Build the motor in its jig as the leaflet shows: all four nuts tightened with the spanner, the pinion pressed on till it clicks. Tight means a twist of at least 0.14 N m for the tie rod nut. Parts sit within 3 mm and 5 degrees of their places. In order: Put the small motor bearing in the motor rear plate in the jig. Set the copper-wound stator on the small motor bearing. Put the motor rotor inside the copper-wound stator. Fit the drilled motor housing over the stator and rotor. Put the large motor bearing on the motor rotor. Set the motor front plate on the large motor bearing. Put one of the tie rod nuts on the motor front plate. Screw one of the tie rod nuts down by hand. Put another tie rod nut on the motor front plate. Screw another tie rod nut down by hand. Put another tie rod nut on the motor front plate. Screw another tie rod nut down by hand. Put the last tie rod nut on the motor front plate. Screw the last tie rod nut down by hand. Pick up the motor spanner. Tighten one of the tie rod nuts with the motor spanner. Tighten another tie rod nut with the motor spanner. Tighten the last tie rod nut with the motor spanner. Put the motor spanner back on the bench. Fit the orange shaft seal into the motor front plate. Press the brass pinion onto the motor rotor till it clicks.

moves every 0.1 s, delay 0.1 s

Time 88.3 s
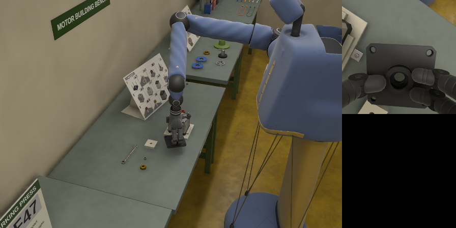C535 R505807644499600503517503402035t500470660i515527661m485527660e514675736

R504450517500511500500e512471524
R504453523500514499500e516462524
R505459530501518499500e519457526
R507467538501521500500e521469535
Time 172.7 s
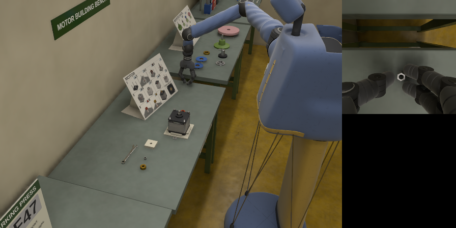C535 R529822829500600500593500462012t500482677i515516678m485517678e627691847

hold
hold
hold
Rt500502500i500497500m500497500
Rt500505500i500495500m500495500
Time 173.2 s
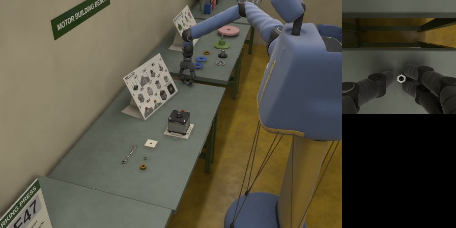C535 R529823829500600500593500462011t500482677i515516678m485516678e626691847

Ri500495500m500495500
Rt500505500i500495500m500495500
Rt500505500i500495500m500495500
R501499498t500501500i500498500m500498500
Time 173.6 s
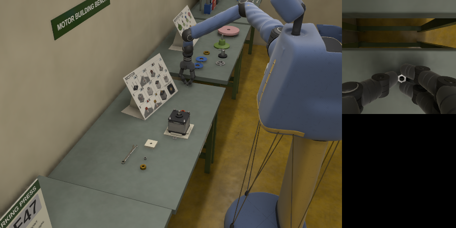C535 R529823829500600500593500462001t500487677i515511678m485511678e626691847

Rt500502499i500498499m500498499
hold
Ri500499499m500499499
R501499499
hold
R501498499
R501494498
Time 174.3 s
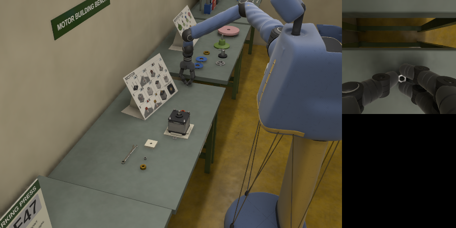C535 R529823829500600500593500462000t500488677i515510678m485511678e627691847

R500488496500498500500
R500484489500494500500
R500483481500490500500
R499484472500486500500
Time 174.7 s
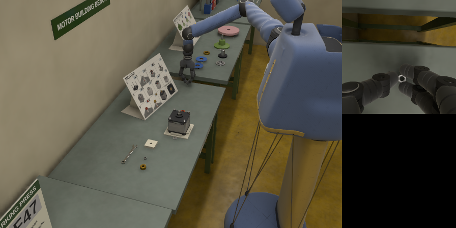C535 R529819826500600500595500468000t500488677i515510678m485511678e627690847

R498485465500481500500
R497485459500477500500e484494496
R497484454500474499500e480490496
R497483448500471499500e477491495
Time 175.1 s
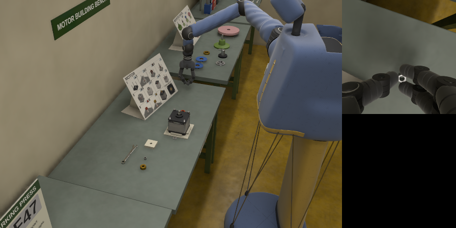C535 R528813811499600500600501497000t500488677i515510678m485511678e624688846

R496483443500468500500e473490493
R497483441500467500500
R497481440500466500500
R497482439500466499500
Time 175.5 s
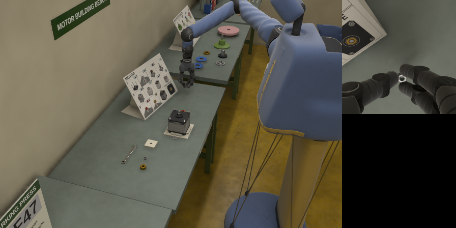C535 R526806787499600501590500543000t500488677i515510678m485511678e613684843

R496481439499466499500e460486484
R496481439499466499500e459484482
R496481439499466500500e460486481
R497482439500466500500e459486479
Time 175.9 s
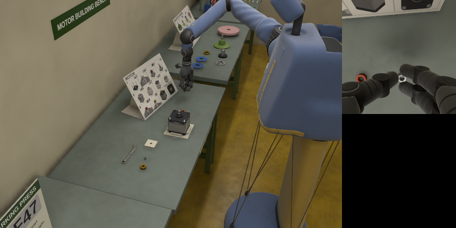C535 R524798761500600501557499582000t500488677i515510678m485511678e595677837

R497482440500466500500e457485474
R496481439499466500500e458485472
R496481439499466499500e458484470
R497481440500466499500e457484466
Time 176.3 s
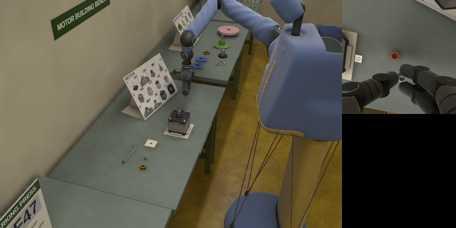C535 R523791736499600501510499599000t500488677i515510678m485511678e576670825

R497482440500466500500e459485464
R497482439499466500500e461485462
R497483440499467500500e463484460
R496486442500468500500e465471454
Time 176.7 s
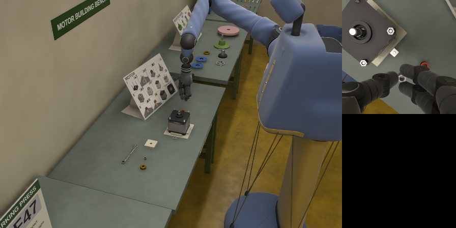C535 R521784710500600501460499592000t500488677i515510678m485511678e556662808

R497490445500470500500e469471452
R497493450500472500500e473483458
R498498455499475499500e477495466
R498506464499479499500
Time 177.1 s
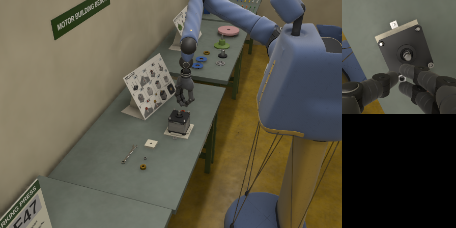C535 R519780688500600501425499566000t500488677i515510678m485511678e541651786

R498512472499484500500
R499516481499490501500
R501520490500495501500
R501518496500498500500
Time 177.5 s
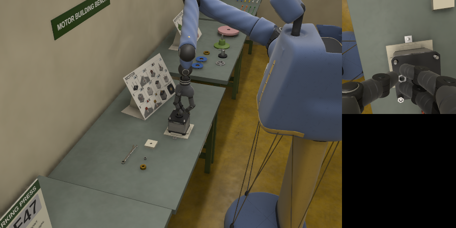C535 R518787678500600500413500549000t500488677i515510678m485511678e533654774

R501514498
R501508499
hold
hold
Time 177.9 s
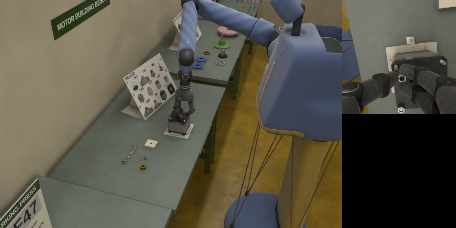C535 R518792677500600500412500548000t500488677i515510678m485511678e531659773

hold
R502499497500499500500
R503500495500497500500
R503500494500496500500
R503500493499496500500
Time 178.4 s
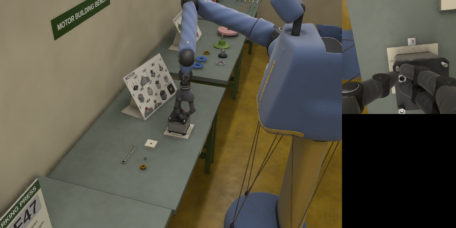C535 R519792676500600500411500545000t500488677i515510678m485511678e530659772

R503500494499495499500
R503500495500495499500
R502501496
R501502498
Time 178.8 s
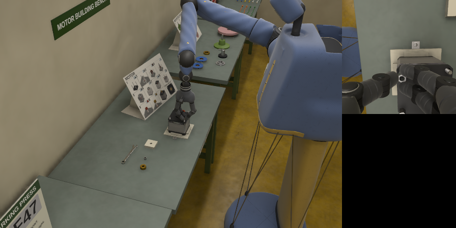C535 R520793674501600499408501540000t500488677i515510678m485511678e530659771

R501503499
R501503499
R501503499
R501503499
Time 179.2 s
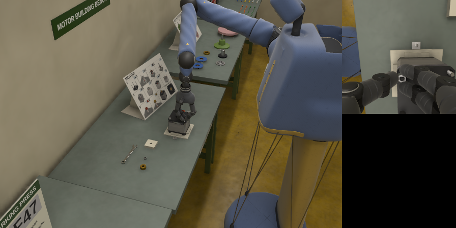C535 R520794674501600499408501540000t500488677i515510678m485511678e529660771

R501503499
R501502499
hold
hold
